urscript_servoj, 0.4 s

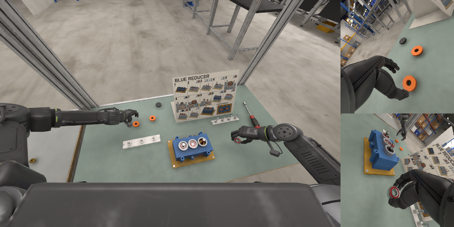R joints -31 58 16 112 88 -61 -58, 341 -355 977, 0 0 -100, 52 86 0, 29, tips 12 18 105, 20 60 105, 5 60 105, -9 36 47, -18 35 43. L joints 77 53 -122 100 20 -29 78, 498 235 917, 0 1 -100, -95 32 0, 56, tips 12 -5 104, 20 -73 105, 5 -74 105, -8 -34 56, -18 -33 50. Torso joints 891. Base. Head 0 56. Camera 124 -1 1549, 56 0 -83, 0 -100 0
servoj([-0.5428, 1.0047, 0.2711, 1.9579, 1.5293, -1.0636, -1.0078]) # right
rq_move(163) # right
set_thumb([0.012, 0.018, 0.105]) # right
set_index([0.020, 0.060, 0.105]) # right
set_middle([0.005, 0.060, 0.105]) # right
set_ring([-0.009, 0.036, 0.047]) # right
set_little([-0.018, 0.035, 0.043]) # right
servoj([1.3373, 0.9278, -2.1350, 1.7414, 0.3541, -0.5025, 1.3660]) # left
rq_move(79) # left
set_thumb([0.012, -0.005, 0.104]) # left
set_index([0.020, -0.073, 0.105]) # left
set_middle([0.005, -0.074, 0.105]) # left
set_ring([-0.008, -0.034, 0.056]) # left
set_little([-0.018, -0.033, 0.050]) # left
set_torso([0.891])
set_base([0.000, 0.000, 0.0000])
set_head([0.0005, 0.9762])

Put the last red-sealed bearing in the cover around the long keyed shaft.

servoj([-0.2392, 1.0625, -0.0478, 2.1024, 1.5293, -1.1880, -1.0055]) # right
rq_move(209) # right
set_thumb([0.013, 0.029, 0.103]) # right
set_index([0.019, 0.054, 0.104]) # right
set_middle([0.005, 0.055, 0.104]) # right
set_little([-0.018, 0.034, 0.044]) # right
rq_move(78) # left
set_index([0.020, -0.074, 0.105]) # left
set_base([0.000, 0.000, -0.0001])
set_head([-0.0022, 0.9756])
